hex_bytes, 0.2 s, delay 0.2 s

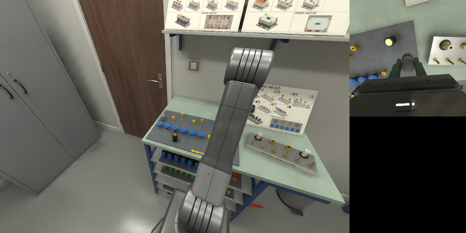R 392 522 608, -1 100 0, 89 1 -45, 34. Base. Camera 1533, 0 63 78, 100 0 0

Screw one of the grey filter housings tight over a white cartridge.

7F8A597FA8097F4819C44800800800
